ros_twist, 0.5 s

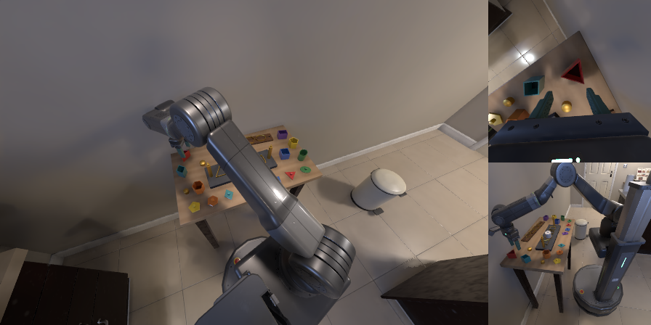R -48 684 905, 0 -1 -100, 67 74 -1, 65. Base. Head 54 52. Camera -128 65 1519, 36 49 -79, 81 -58 0

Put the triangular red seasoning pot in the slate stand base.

twist: {linear: {x: -0.031, y: 0.038, z: -0.026}, angular: {x: 0.00, y: 0.00, z: 0.20}}
gripper: {position: 0.065}
cmd_vel: {linear: {x: 0.000, y: 0.000}, angular: {z: 0.000}}
head: {pan: 0.00, tilt: 0.00}
